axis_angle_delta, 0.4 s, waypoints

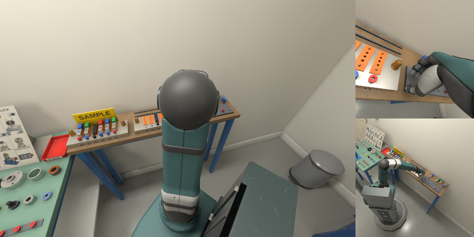R 301 -410 71, 0 1 -100, 48 -88 -1, 27, tips 15 26 124, 24 67 125, 6 68 125. Base. Head -53 44. Camera -10 107 600, 43 -57 -69, -80 -60 0

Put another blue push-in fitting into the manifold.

position: -5.1 -7.3 -1.6; rotation: -0.08 0.01 -1.00 8.4; gripper: 2.7; thumb: 0.0 0.0 0.0; index: 0.0 -0.1 0.0; middle: 0.0 0.0 0.0
base: 0.0 0.0 0.0
